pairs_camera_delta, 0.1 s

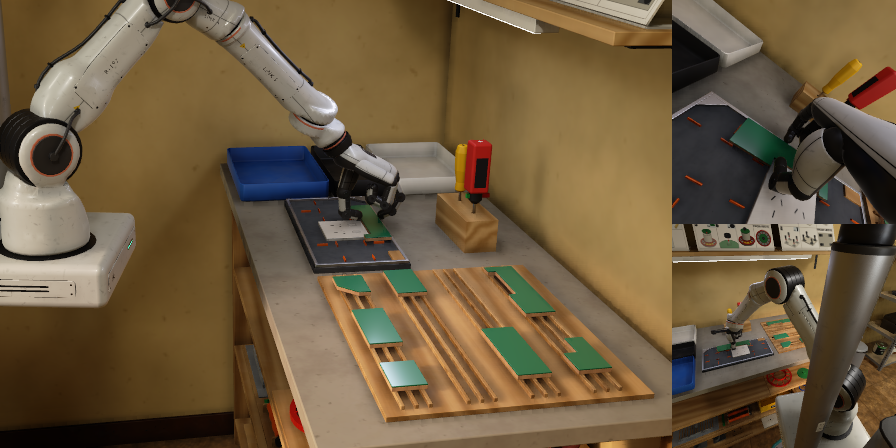R 75 -7 2113, -1 93 37, 97 -7 21, 19, tips 25 39 155, 24 94 157, 9 64 89, -14 61 80, -31 60 72. Base. Camera 726, 3 -94 -34

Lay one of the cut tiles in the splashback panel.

position x=+0 y=+0 z=+0 grip=-15 thumb thumb_x=+1 thumb_y=+0 thumb_z=+0 index index_x=+0 index_y=-1 index_z=+0 middle middle_x=+0 middle_y=+0 middle_z=+0 ring ring_x=-1 ring_y=+0 ring_z=-1 little little_x=+1 little_y=+0 little_z=+0 | base forward=+0 left=+0 turn_left=+0.0
